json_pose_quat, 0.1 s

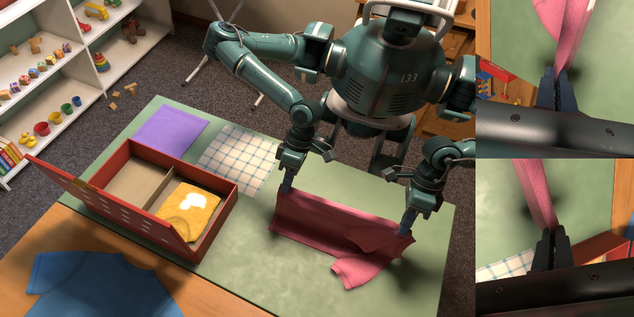R 474 -145 149, 43 0 -90, 90 -1 43, 4. L 474 152 149, 43 0 -90, -90 1 -43, 4. Base. Camera 994 -45 946, -55 -25 -79, -40 92 -1
{"right": {"position": [0.474, -0.145, 0.149], "rotation": [0.155, 0.693, 0.687, 0.156], "gripper": 0.004}, "left": {"position": [0.474, 0.152, 0.149], "rotation": [0.155, -0.686, 0.693, -0.156], "gripper": 0.004}, "base": [0.000, 0.000, 0.000]}

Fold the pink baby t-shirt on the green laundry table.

{"right": {"position": [0.456, -0.145, 0.130], "rotation": [0.155, 0.693, 0.687, 0.155], "gripper": 0.002}, "left": {"position": [0.455, 0.152, 0.129], "rotation": [0.156, -0.686, 0.692, -0.160], "gripper": 0.000}}
